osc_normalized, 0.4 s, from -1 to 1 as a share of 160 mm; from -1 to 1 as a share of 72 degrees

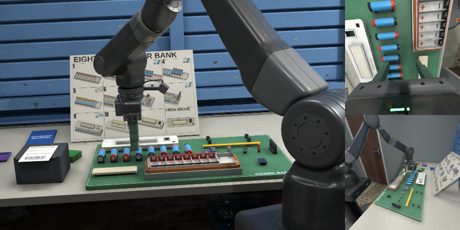R 602 228 75, 0 -1 -100, -97 23 0, 73. Camera -613 470 476, 93 -27 -26, -29 -96 -4

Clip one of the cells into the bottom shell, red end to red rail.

[0.314, 0.460, -0.036, 0.000, 0.000, 0.000, -0.33]
